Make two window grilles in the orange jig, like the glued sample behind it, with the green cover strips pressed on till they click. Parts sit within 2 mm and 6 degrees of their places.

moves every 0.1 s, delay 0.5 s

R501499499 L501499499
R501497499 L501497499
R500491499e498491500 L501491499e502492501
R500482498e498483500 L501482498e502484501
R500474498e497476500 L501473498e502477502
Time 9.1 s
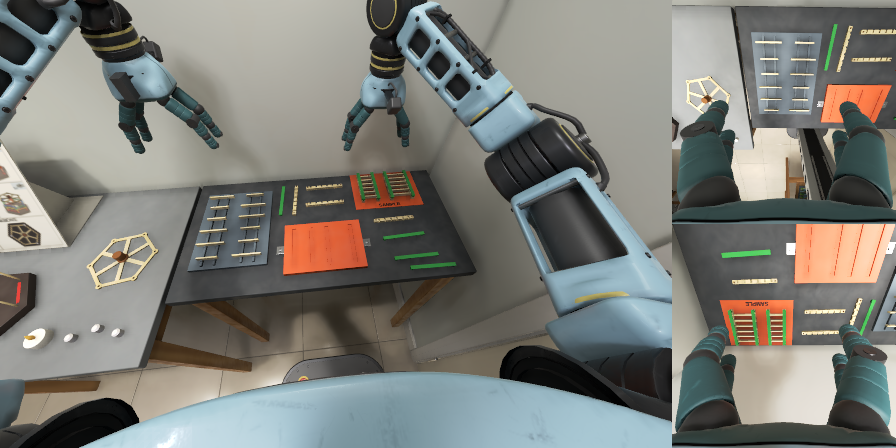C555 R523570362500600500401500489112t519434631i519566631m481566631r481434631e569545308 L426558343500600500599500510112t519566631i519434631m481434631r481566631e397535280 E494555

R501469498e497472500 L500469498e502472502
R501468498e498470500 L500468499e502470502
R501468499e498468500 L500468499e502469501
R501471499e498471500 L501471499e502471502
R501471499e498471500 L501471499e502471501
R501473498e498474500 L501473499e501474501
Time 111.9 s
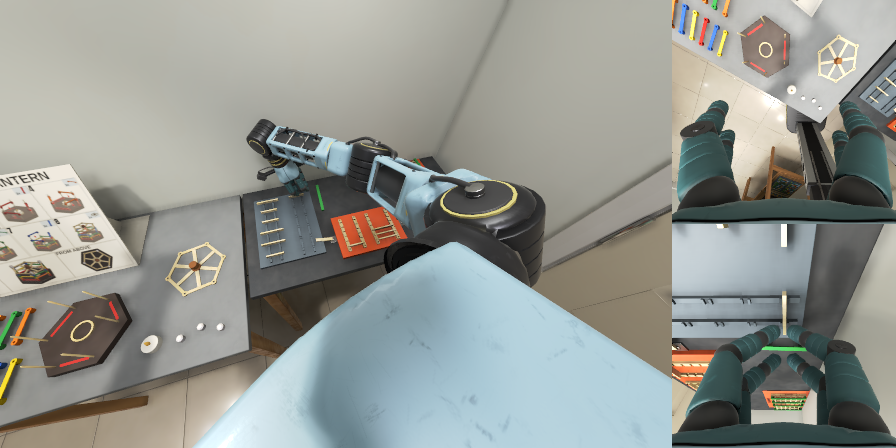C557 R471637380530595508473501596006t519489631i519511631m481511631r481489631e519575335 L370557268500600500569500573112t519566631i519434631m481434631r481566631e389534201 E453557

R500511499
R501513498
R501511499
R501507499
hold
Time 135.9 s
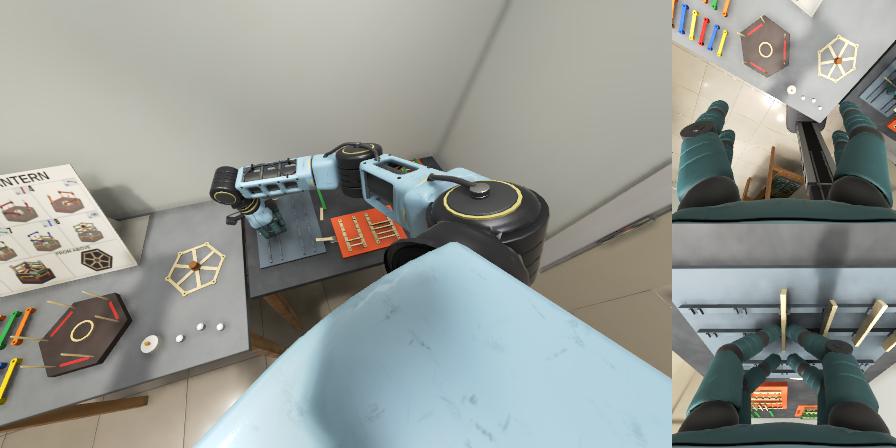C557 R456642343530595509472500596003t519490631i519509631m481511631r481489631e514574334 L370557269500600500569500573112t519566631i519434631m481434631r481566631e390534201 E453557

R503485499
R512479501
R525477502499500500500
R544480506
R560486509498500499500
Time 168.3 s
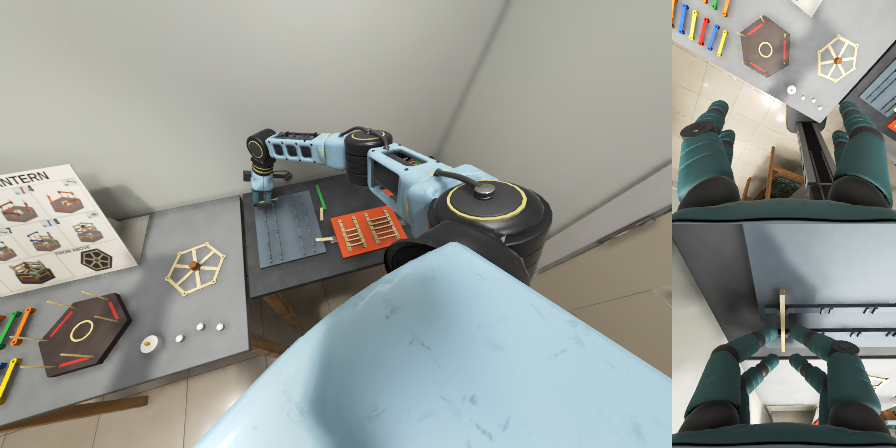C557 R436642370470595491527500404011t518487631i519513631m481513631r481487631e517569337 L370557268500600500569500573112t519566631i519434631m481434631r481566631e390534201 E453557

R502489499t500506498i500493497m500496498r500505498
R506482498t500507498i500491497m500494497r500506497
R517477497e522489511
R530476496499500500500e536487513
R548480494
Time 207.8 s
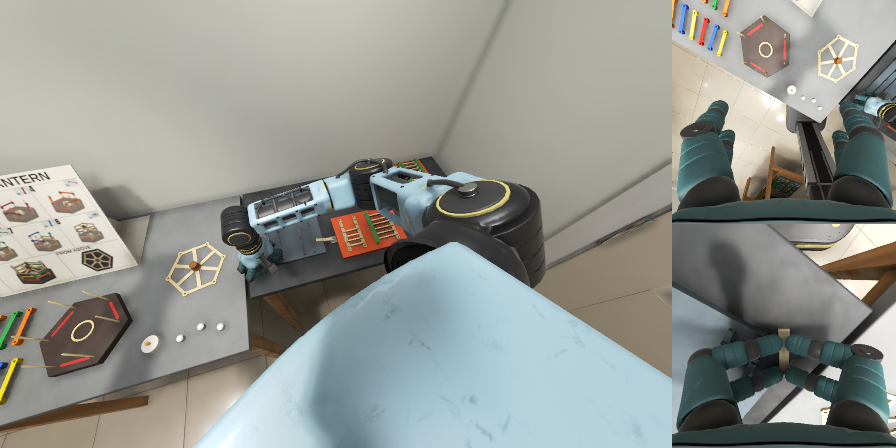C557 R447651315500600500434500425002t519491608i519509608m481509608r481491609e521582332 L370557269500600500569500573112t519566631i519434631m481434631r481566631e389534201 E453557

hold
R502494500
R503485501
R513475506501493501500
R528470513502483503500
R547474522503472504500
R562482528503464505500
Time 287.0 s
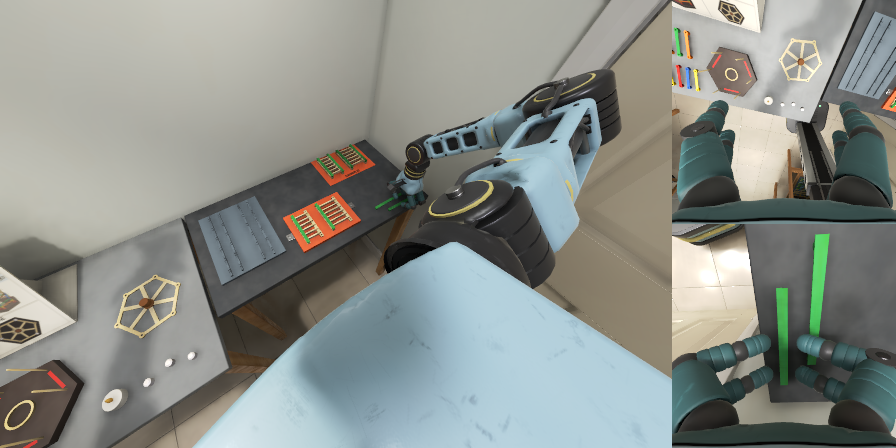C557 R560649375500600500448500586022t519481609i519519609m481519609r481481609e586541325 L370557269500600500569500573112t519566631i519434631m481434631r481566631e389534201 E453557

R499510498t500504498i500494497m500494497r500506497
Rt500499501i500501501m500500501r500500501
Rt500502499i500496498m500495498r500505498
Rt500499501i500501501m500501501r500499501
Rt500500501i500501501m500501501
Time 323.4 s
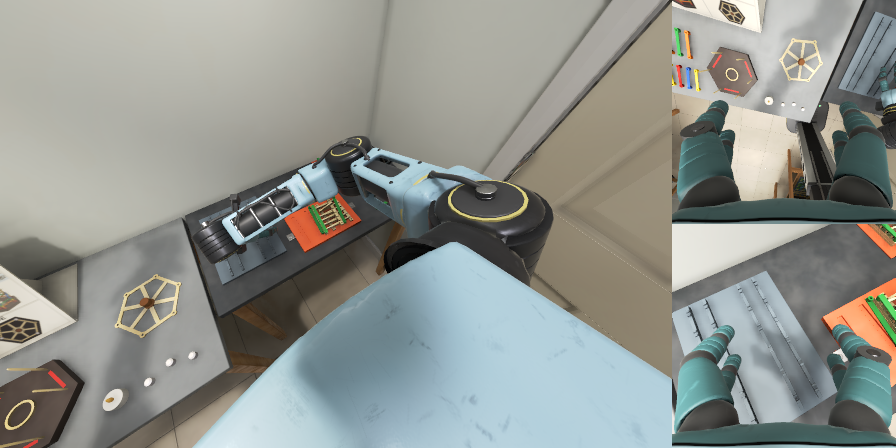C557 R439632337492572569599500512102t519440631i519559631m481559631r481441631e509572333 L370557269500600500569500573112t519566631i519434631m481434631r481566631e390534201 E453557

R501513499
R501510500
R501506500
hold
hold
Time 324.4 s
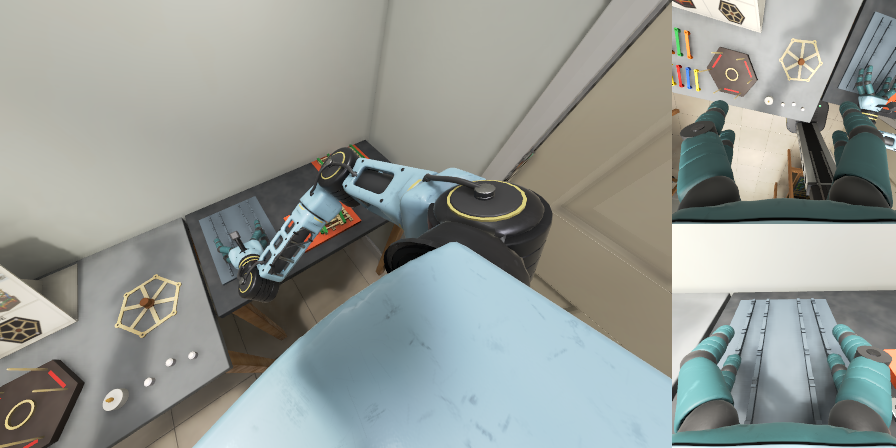C557 R431639332451538578585500553103t519440631i519559631m481559631r481441631e507576329 L370557269500600500569500573112t519566631i519434631m481434631r481566631e390534201 E453557

R501497500t500488496i500513496m500513496r500487496
R500494500t500485495i500516495m500516495r500484495
R500488500498502499500t500487495i500514495
R500483501495506497500m500507497r500493497
R502480503489515494500
R505479506482523492500
R513482511476532491500
R523486515472538492500
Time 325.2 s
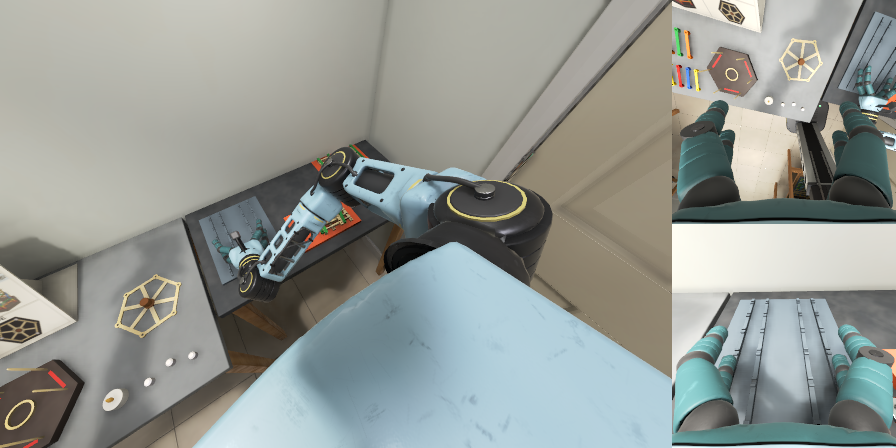C557 R431639332451538578585500553112t519431629i519568629m481568629r481432629e507575330 L370557269500600500569500573112t519566631i519434631m481434631r481566631e390534201 E453557

R537492521469542494500
R549496526468544497500
R558499530467544501500
R563501531468544505500
R566502531469544509500
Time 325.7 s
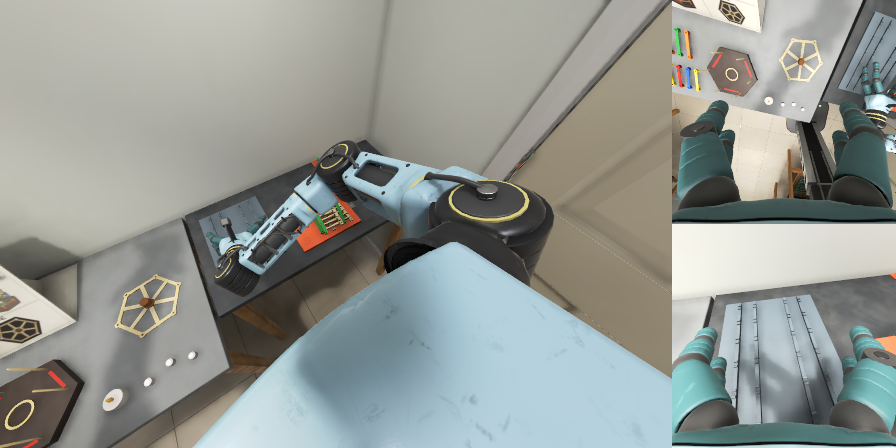C557 R432632334470553579594501535112t519425626i519575626m481575626r481425626e506573331 L370557269500600500569500573112t519566631i519434631m481434631r481566631e390534201 E453557

R568502531470545512500
R569502530472545516500
R570502529474545518500
R571502527478544520500
R570501526483543519500
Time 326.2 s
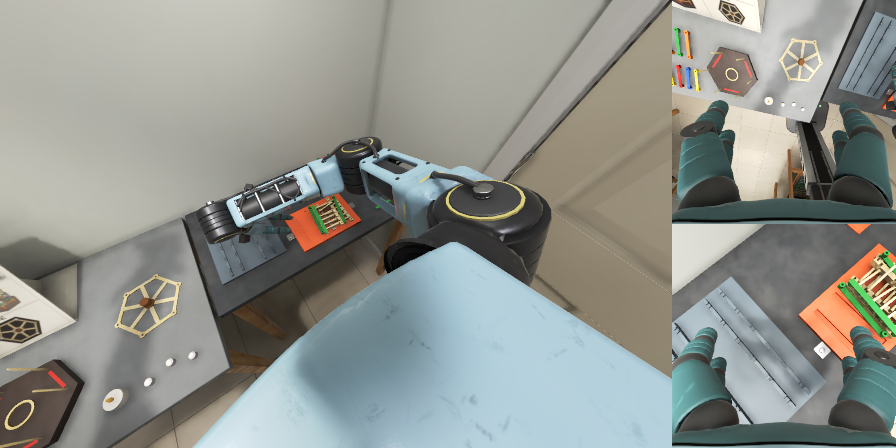C557 R450631343511584554598501479112t519425626i519575626m481575626r481425626e517572336 L370557269500600500569500573112t519566631i519434631m481434631r481566631e390534201 E453557

R568500525488538516500
R565500524493531511500
R559502521496521506500
R551505518498513502500
R540508515
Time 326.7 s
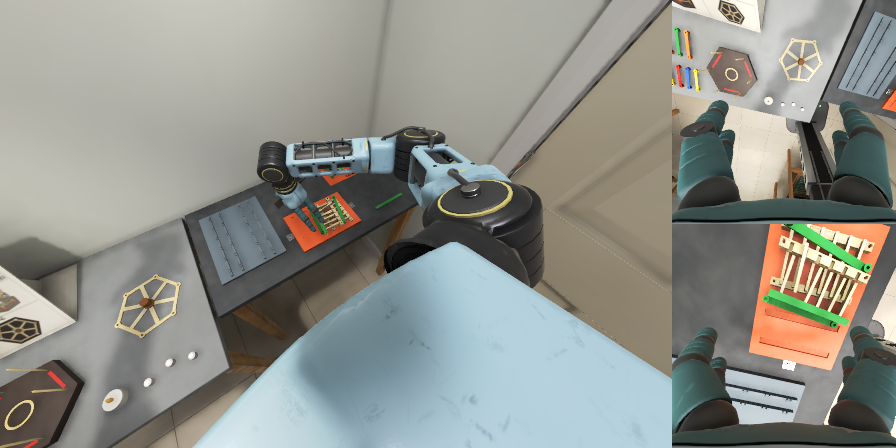C557 R476633353510599511569500427112t519425626i519575626m481575626r481425626e546570340 L370557268500600500569500573112t519566631i519434631m481434631r481566631e389534201 E453557

R530510512
R519511507
R511511503
R505509500
R503506499
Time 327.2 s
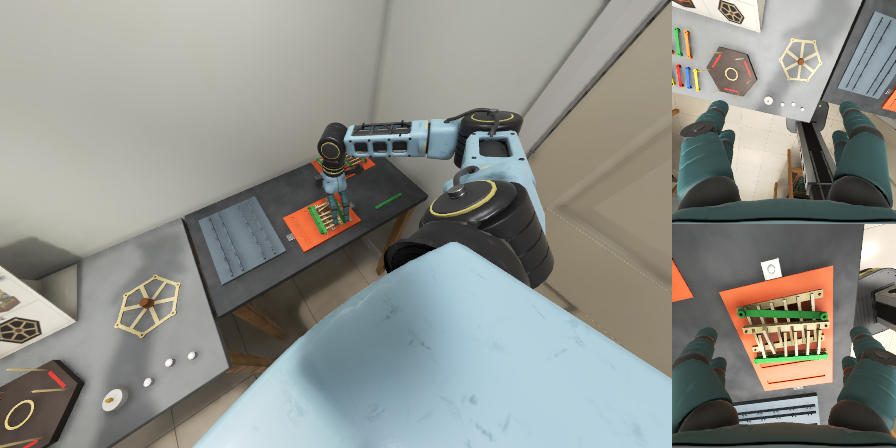C557 R499634362496600498535499407112t519425626i519575626m481575626r481425626e570558335 L370557269500600500569500573112t519566631i519434631m481434631r481566631e389534201 E453557

R501503499
hold
hold
hold
R500505499501500499500
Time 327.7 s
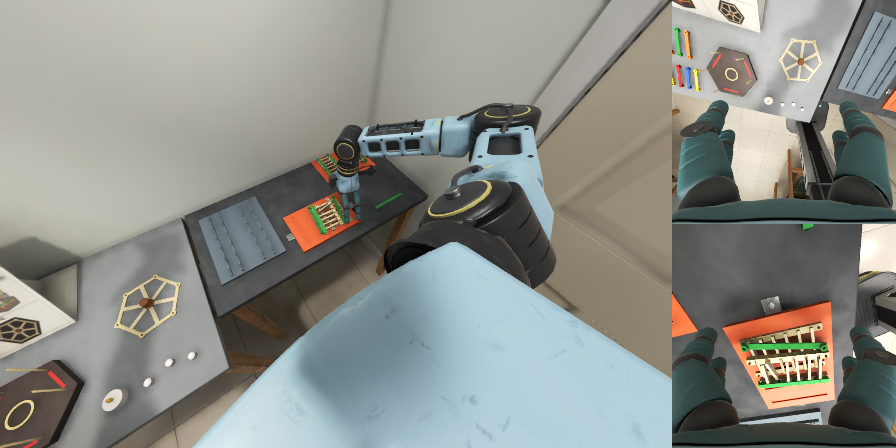C557 R507638365497600498533499406112t519425626i519575626m481575626r481425626e574556334 L370557269500600500569500573112t519566631i519434631m481434631r481566631e389534201 E453557

R499510500
R499513500
R500513500501500499500
R500511500
R501508499
hold
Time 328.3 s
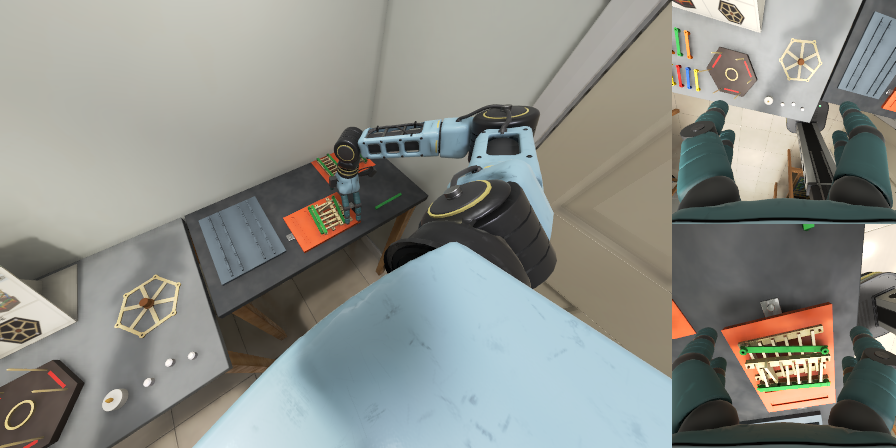C557 R507639365497600498533499406112t519425626i519575626m481575626r481425626e573556334 L370557269500600500569500573112t519566631i519434631m481434631r481566631e389534201 E453557

hold
R500500499
hold
hold
hold
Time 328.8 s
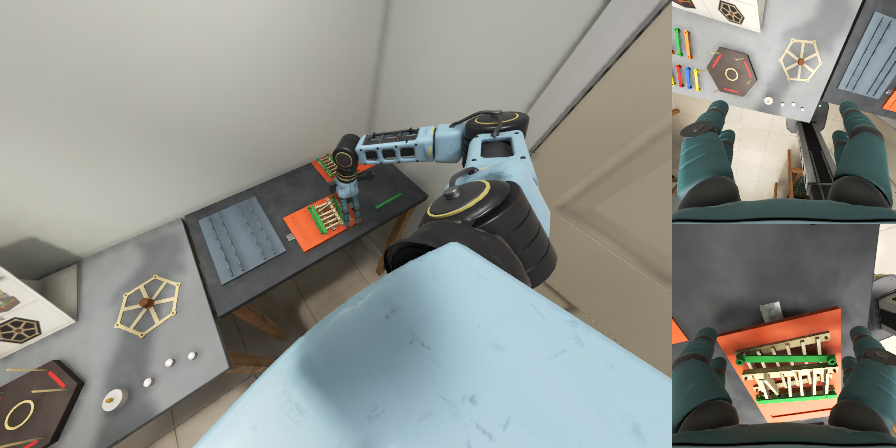C557 R507644365498600499533499406112t519425626i519575626m481575626r481425626e572559334 L370557269500600500569500573112t519566631i519434631m481434631r481566631e389534201 E453557

Rt500507504i500494504m500493504r500506504
Rt500513505i500488505m500487505r500512505
R500499498t500513505i500487505r500513505
Rt500510502i500488502m500490502r500512502
Rt500507501i500493501m500497502r500497499
Ri500495500m500497502
Rt500501500i500497501m500491503r500510503
Rt500504501i500492502m500485503r500518505
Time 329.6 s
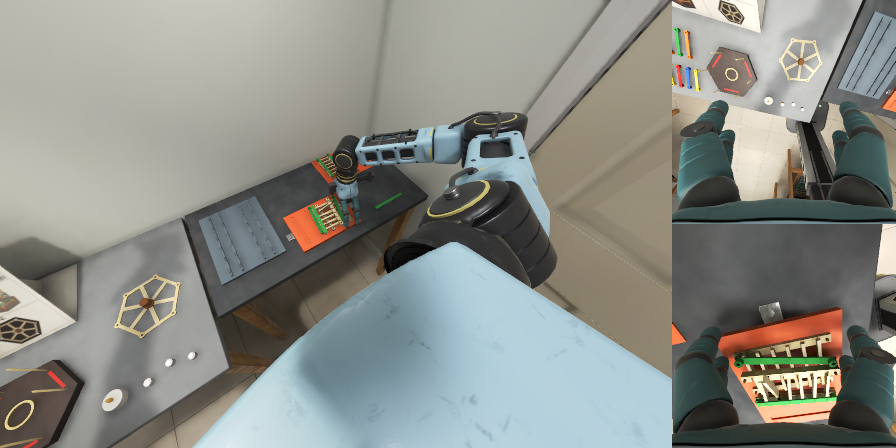C557 R507645365498600499533500406112t519431629i519570629m481570629r481429629e572559334 L370557269500600500569500573112t519566631i519434631m481434631r481566631e389534201 E453557

Rt500508502i500487503m500480504r500524506
Rt500508502i500487503m500479505r500523506
Ri500490502m500479505
Rr500522505
Rt500501500
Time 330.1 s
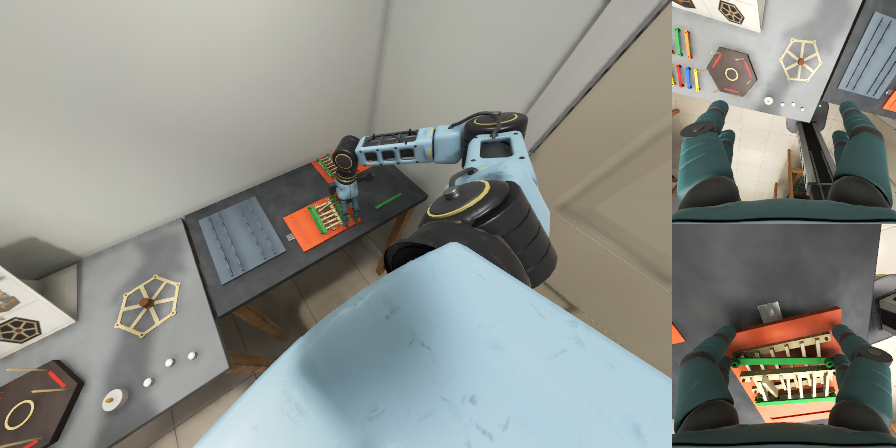C557 R507645365498600499533500406100t519442631i519558631m481566630r481430629e572559334 L370557269500600500569500573112t519566631i519434631m481434631r481566631e389534201 E453557

Rt500501500
hold
hold
hold
hold
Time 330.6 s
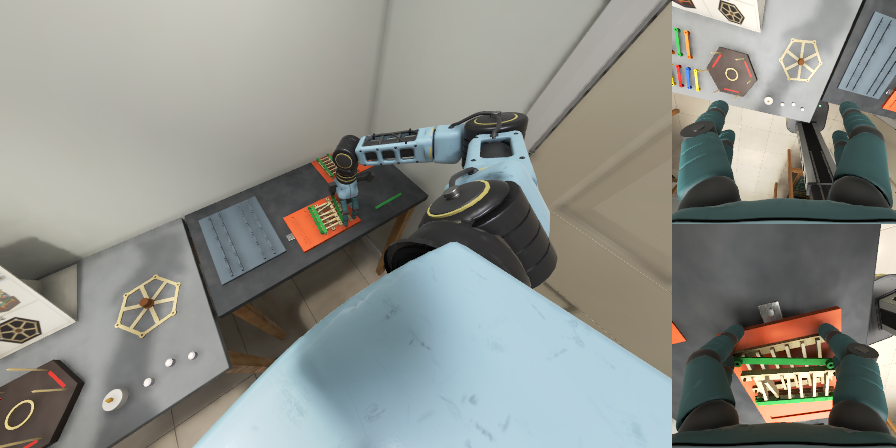C557 R507644365498600499533499406078t519450633i519544635m481565630r481434630e572559334 L370557269500600500569500573112t519566631i519434631m481434631r481566631e389534201 E453557

R500499499
R501498499
R501496499
R501494499
R500493498t500502499i500498499m500484501r500518502
R501491498t500492498i500514496m500508497r500496498
Rm500512496r500492497
Rm500512497r500490497
Rm500505499r500496499
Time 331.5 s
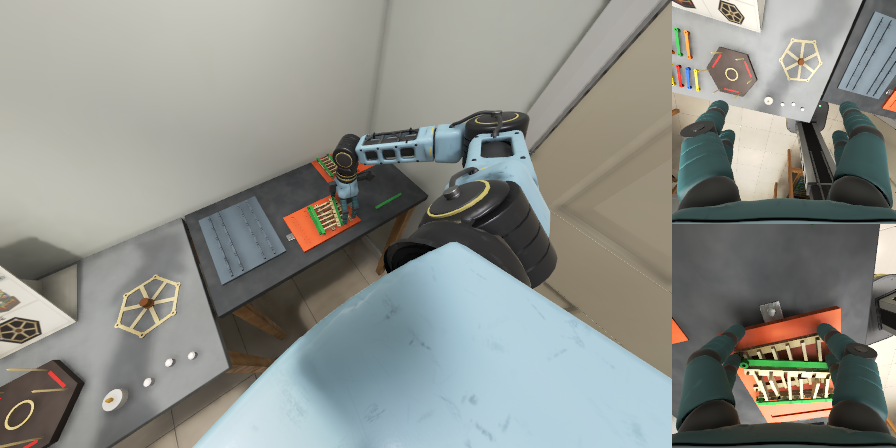C557 R507644365498600499533500406076t519451633i519543635m481552634r481444633e572559334 L370557269500600500569500573112t519566631i519434631m481434631r481566631e389534201 E453557

Rm500501500
R500499499
hold
hold
hold
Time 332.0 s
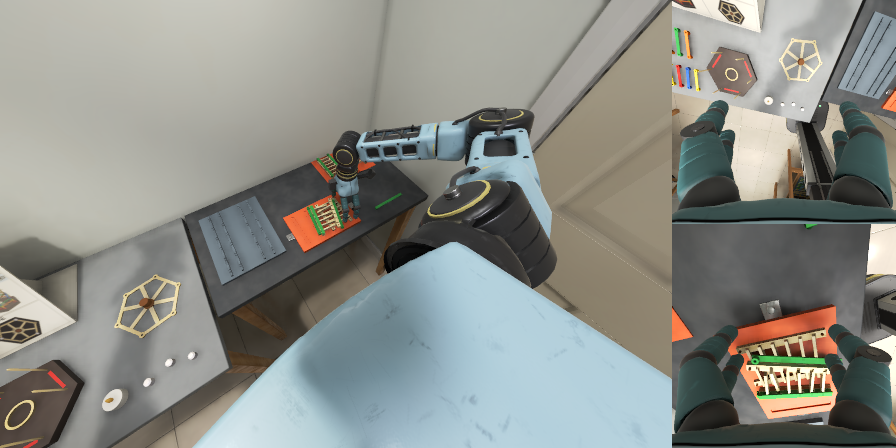C557 R507641365498600499533500406096t519443632i519555631m481557631r481443631e573558334 L370557269500600500569500573112t519566631i519434631m481434631r481566631e389534201 E453557

hold
hold
hold
hold
hold
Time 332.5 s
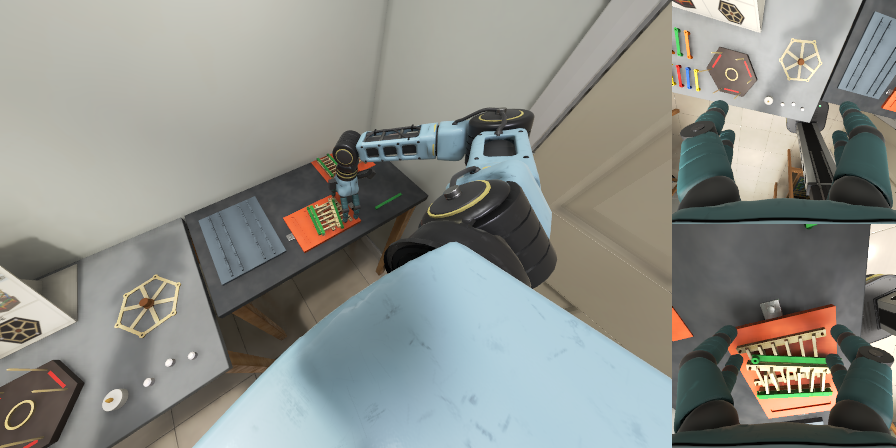C557 R507641365498600499533500406097t519443631i519557631m481558631r481443631e573558334 L370557269500600500569500573112t519566631i519434631m481434631r481566631e389534201 E453557

hold
hold
hold
hold
hold
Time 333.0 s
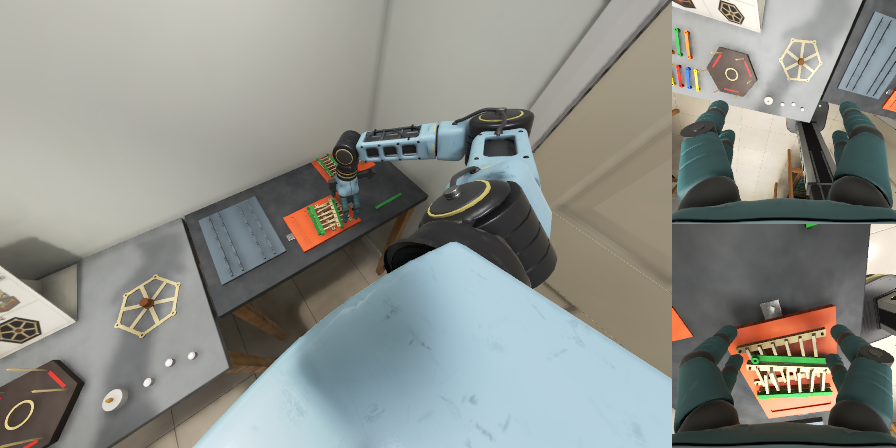C557 R507641365498600499533500406097t519443631i519557631m481558631r481443631e573558334 L370557269500600500569500573112t519566631i519434631m481434631r481566631e389534201 E453557

hold
hold
hold
R499492498t500490499i500510499m500509499r500490499
R497485497500499500500t500489499i500511499m500510499r500489499
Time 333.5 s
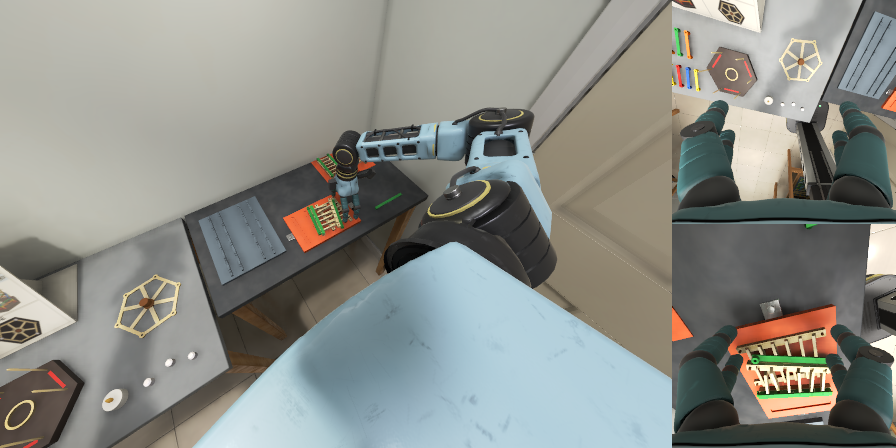C557 R507641365498600499533500406097t519443631i519557631m481558631r481443631e573558334 L370557269500600500569500573112t519566631i519434631m481434631r481566631e389534201 E453557

R488479493500497500500m500509499
R478479487500494499500t500497499
R467485483501493499500
R461492480501492499500
R463497481501493499500e475517508
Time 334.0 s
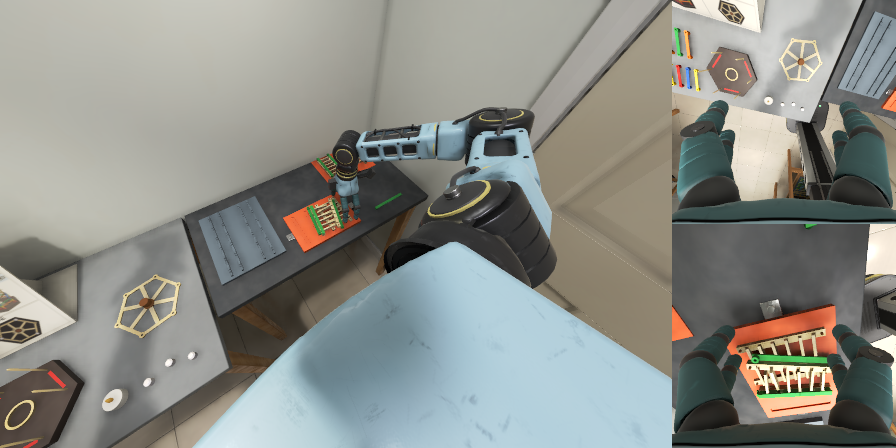C557 R507640365498600499533500406107t519438631i519561631m481562631r481439631e573558334 L370557269500600500569500573112t519566631i519434631m481434631r481566631e389534201 E453557

R469498483500493500500
R480499488
hold
R496499497500499500500
hold
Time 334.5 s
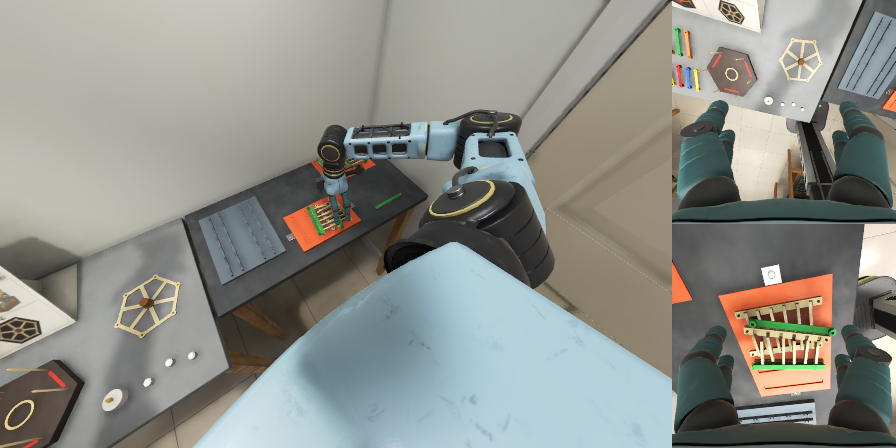C557 R497634360499600500540500409112t519432630i519568630m481568630r481432630e569560336 L370557269500600500569500573112t519566631i519434631m481434631r481566631e389534201 E453557

hold
hold
hold
hold
Rt500501501i500499501m500499501r500501501
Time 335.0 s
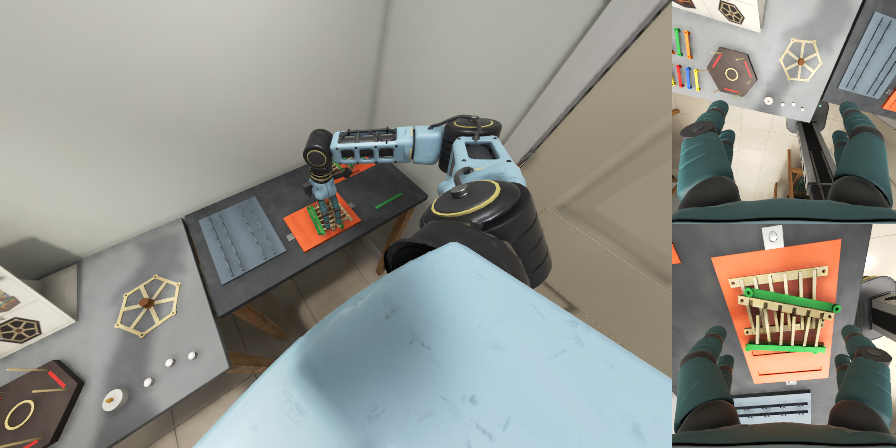C557 R490634357500600499545500411112t519432630i519568630m481568630r481432630e564563337 L370557269500600500569500573112t519566631i519434631m481434631r481566631e389534201 E453557

Rm500498501
Rt500502501i500498501r500502501
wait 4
R500500498500515500500t500506500i500494500m500494500r500506500
R499500497500529500500t500512500i500488500m500487500r500512500
R498500497500542500500t500512500i500488500r500511500
R498499497500546500500t500511500i500489500m500489500r500511500
R498499497500548500500t500511500i500489500m500489500r500510500
R498500497500548500500t500511494i500489496m500488497r500511499
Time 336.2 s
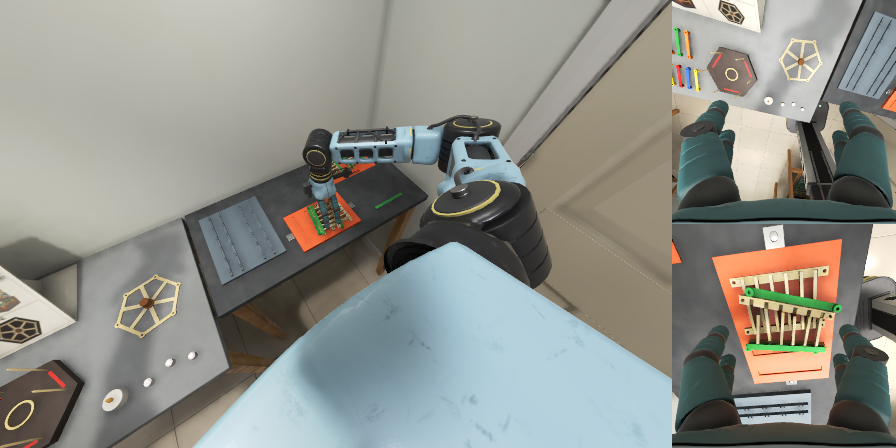C557 R490634357500600499545500411112t519434631i519566631m481567631r481434631e563563337 L370557269500600500569500573112t519566631i519434631m481434631r481566631e389534201 E453557

R497500496500548500500t500511489i500489491m500489492r500510494
R497500496500548500500t500516483i500485485m500486486r500511488
R497500496500548500500t500514485i500485484m500485483r500516482
R497500497500548500500t500511489i500487487m500487486r500514485
R498500497500548500500t500508494i500491491m500491490r500511489
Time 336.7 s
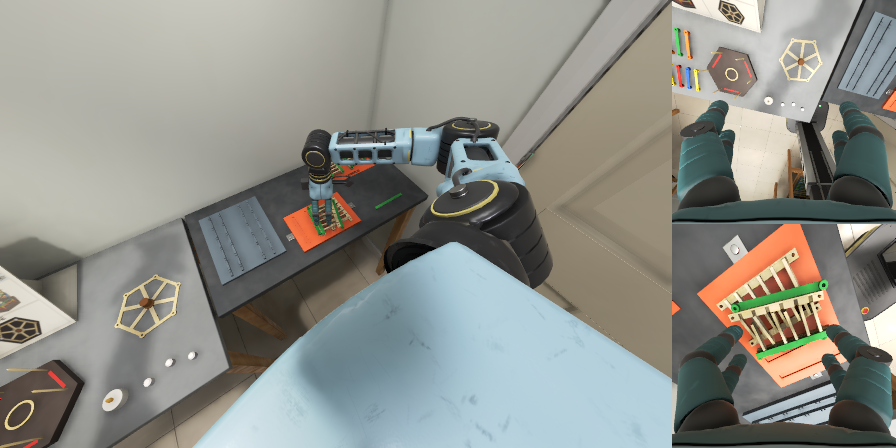C557 R490634356500600500498500400083t519451631i519551631m481551631r481449632e563564337 L370557269500600500569500573112t519566631i519434631m481434631r481566631e389534201 E453557

R498501497500549500500t500509497i500492494m500492494r500508493
R498501497500549500500t500508499i500492497m500491497r500508496
R498501497500549500500i500492499m500492499r500509498
R498501497500548500500t500504498i500497498m500497498r500503498e496503500
R497501497500548500500t500507496i500492495m500492495r500507495
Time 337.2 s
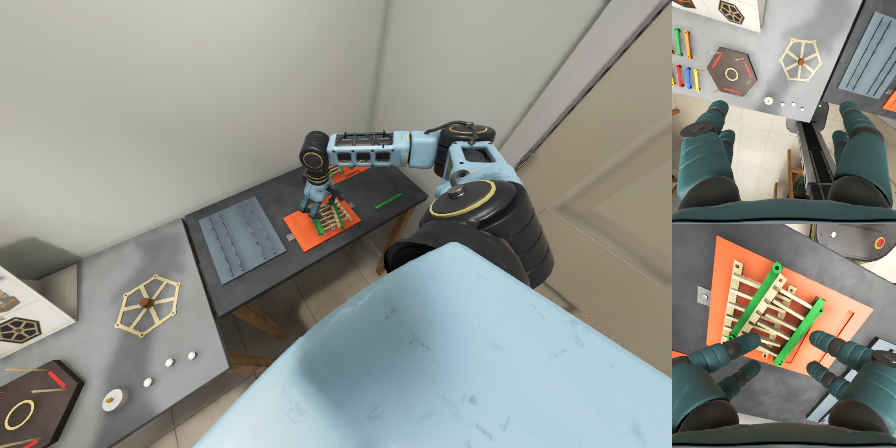C557 R488635356500600500438500422041t519473612i519530615m481530615r481469616e562566337 L370557269500600500569500573112t519566631i519434631m481434631r481566631e389534201 E453557

R497501497500548500500t500502499i500497499m500497499r500503499
R498502497500548500500t500502499i500494498m500494498r500506497
R498502498500548500500t500496502i500501502m500501502r500500502
R499502498500548500500t500497502i500502502m500502502
R499502498500548500500
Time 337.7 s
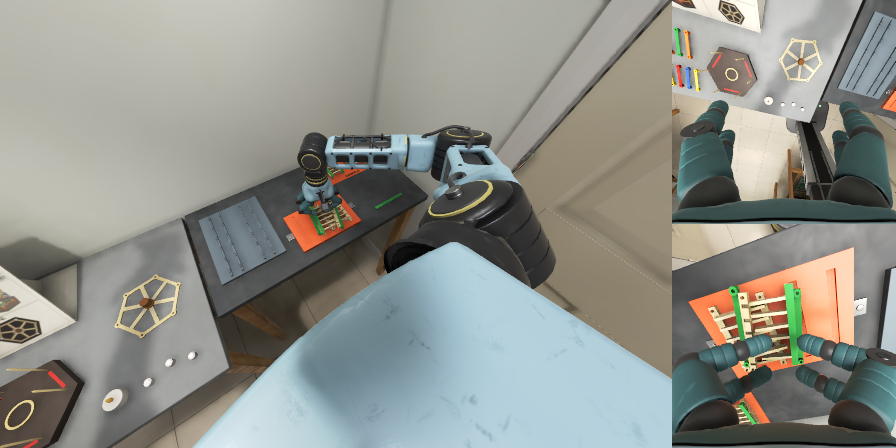C557 R488635355500600500403500476020t519483609i519519609m481519609r481480609e562568336 L370557269500600500569500573112t519566631i519434631m481434631r481566631e389534201 E453557

R499503498501549500500
R499503498501549500500
R499503498501548500500
R499503498500548501500
R499502498500548501500
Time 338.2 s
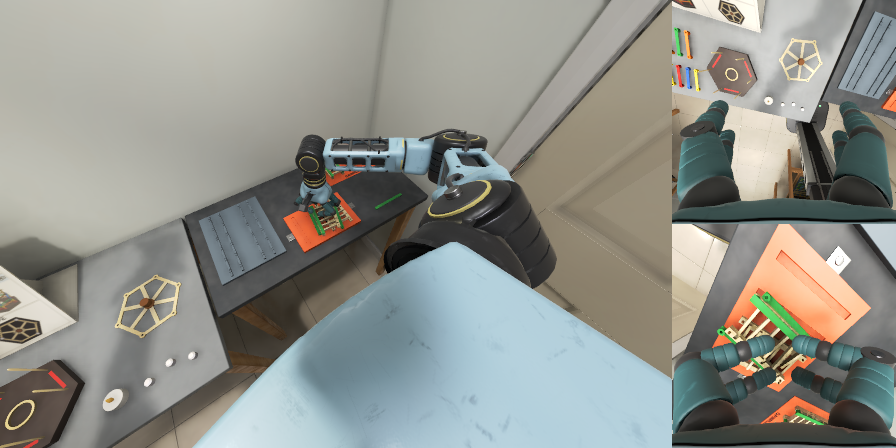C557 R487636355500600500408500540015t519484608i519515608m481515608r481484608e560570336 L370558269500600500569500573112t519566631i519434631m481434631r481566631e389534201 E453557

R500503498500548501500e498504499
R500503498500548500500
R500503498500548500500
R500503498500549500500
R500503498500549500500
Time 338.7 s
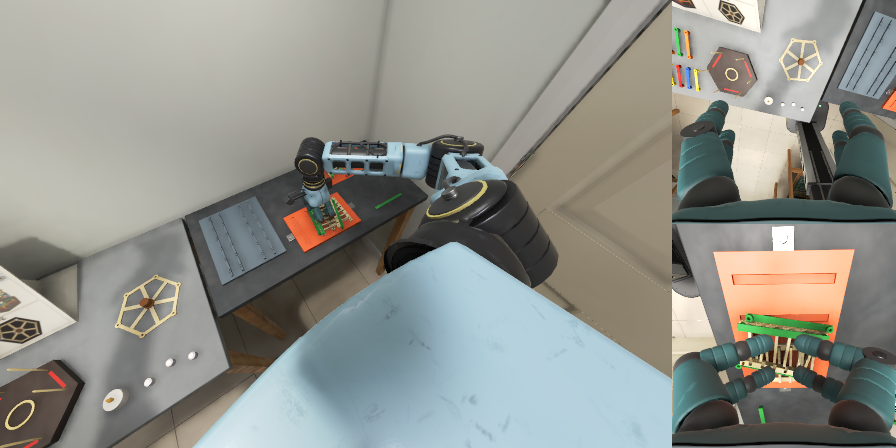C557 R487638354500600500452500588018t519483609i519517609m481517609r481483609e560573335 L370558269500600500569500573112t519566631i519434631m481434631r481566631e389534201 E453557

R500503498500549500500
R500503499500548500500
R500503499500548500500
R500503499500548500500
R500504499501546500500
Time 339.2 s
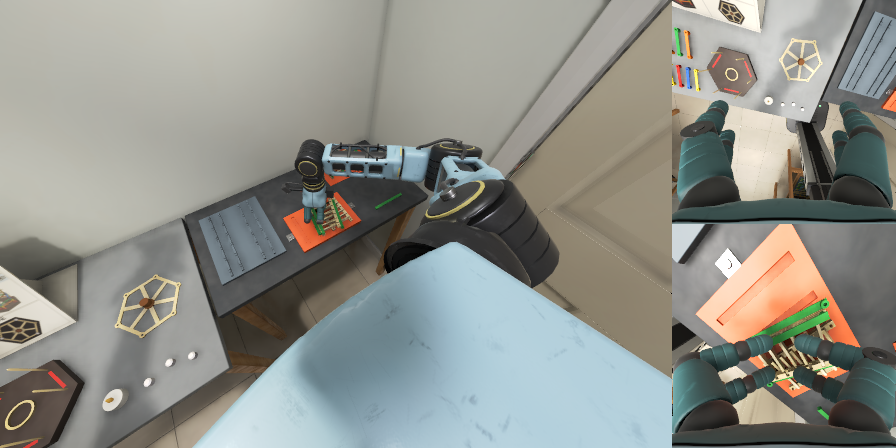C557 R486639353500600500515500599018t519483609i519517609m481517609r481483609e560574334 L370557269500600500569500573112t519566631i519434631m481434631r481566631e389534201 E453557

R501509499501537500500
R501513499500526500500
R501512499500514500500
hold
hold
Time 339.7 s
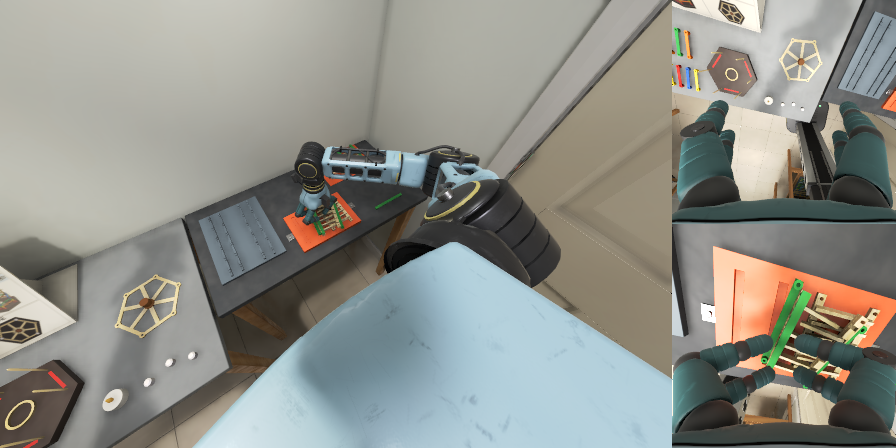C557 R486640353500600500572500569018t519483609i519517609m481517609r481483609e559577333 L370557269500600500569500573112t519566631i519434631m481434631r481566631e389534201 E453557

hold
hold
R500503498
R500507498t500502499i500497499m500497499r500503499e497500501
R500509498t500501500i500500501m500500501r500500501
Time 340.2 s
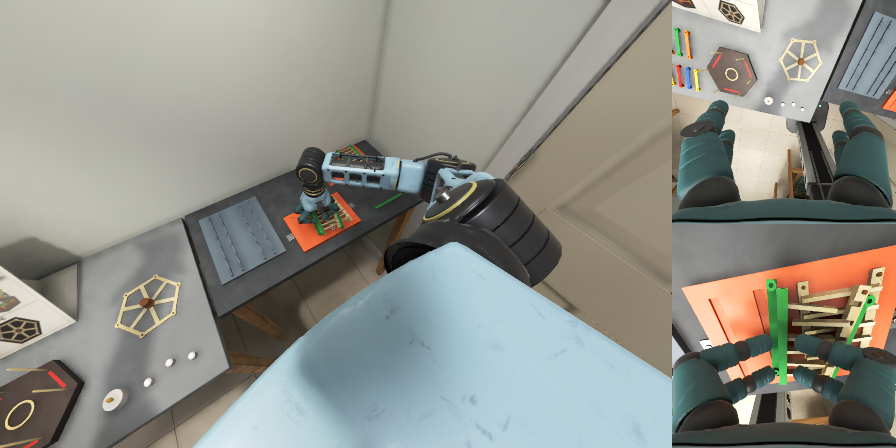C557 R486644353500600500592500540018t519483609i519517609m481517609r481483609e559580331 L370557269500600500569500573112t519566631i519434631m481434631r481566631e389534201 E453557

R500508498t500502498i500497498m500497498r500503498
R500505499t500500501i500499500m500500501r500500501
R500504499t500501500m500499500
R501502499t500500501i500500501m500500501r500500501
hold
hold
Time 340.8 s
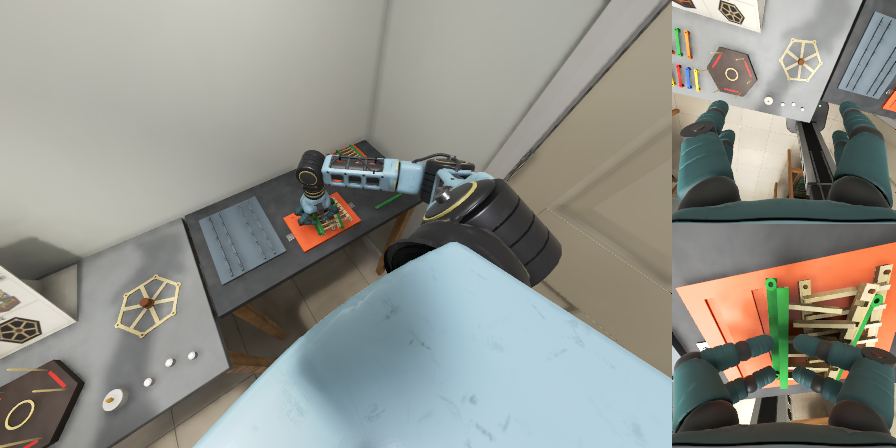C557 R486646352500600500592500540015t519484609i519516609m481516609r481484609e559580331 L370557269500600500569500573112t519566631i519434631m481434631r481566631e389534201 E453557

hold
Rt500505500i500495500m500495500r500505500
hold
Rt500505500i500495500m500495500r500505500
Rt500505500i500495500m500495500r500505500
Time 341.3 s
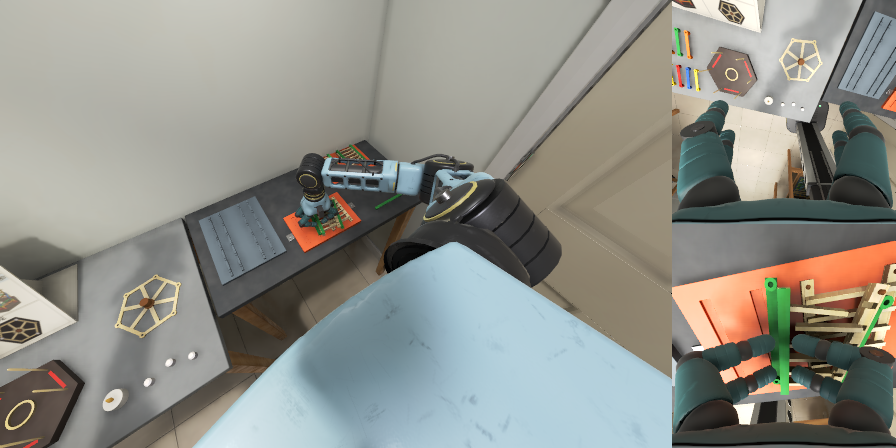C557 R486648352500600500592500540014t519485609i519515609m481515609r481485609e558581331 L370558269500600500569500573112t519566631i519434631m481434631r481566631e389534201 E453557

Rt500505500i500495500m500495500r500505500
Rt500500499i500499499m500499499r500501499
Rt500501498i500497497m500497497r500503497
hold
Rt500504498i500495497m500495497r500505497
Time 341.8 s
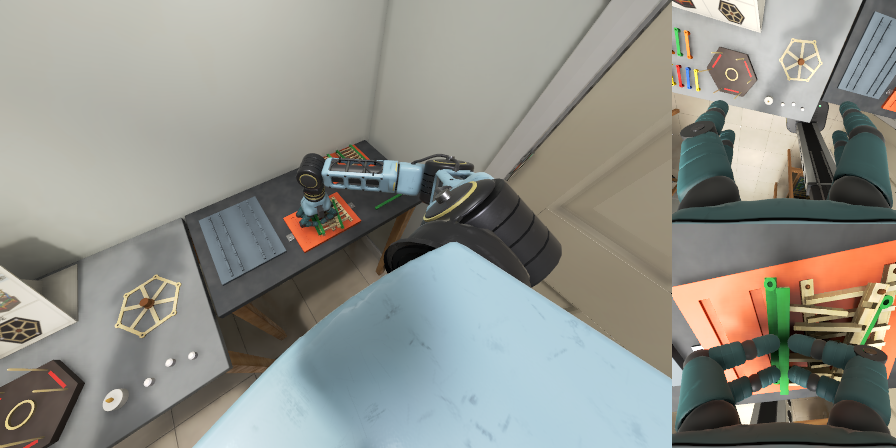C557 R486648352500600500592500540005t519489609i519511609m481511609r481489609e559581331 L370558269500600500569500573112t519566631i519434631m481434631r481566631e389534201 E453557

Rm500494497r500506497
hold
Ri500494497
hold
Ri500494496
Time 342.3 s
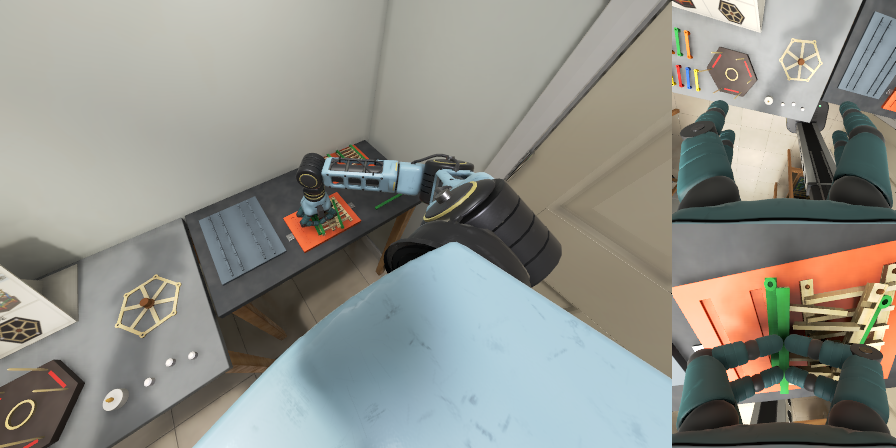C557 R486648352500600500592500540001t519492608i519508608m481508608r481492608e558581331 L370558269500600500569500573112t519566631i519434631m481434631r481566631e389534201 E453557

hold
hold
hold
hold
hold
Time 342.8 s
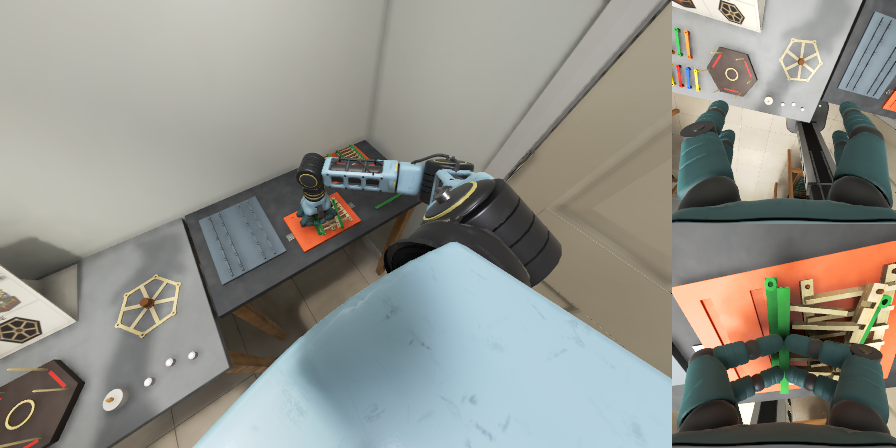C557 R486648352500600500592500540000t519492609i519508609m481508609r481492609e558581331 L370558269500600500569500573112t519566631i519434631m481434631r481566631e389534201 E453557

hold
hold
hold
hold
hold
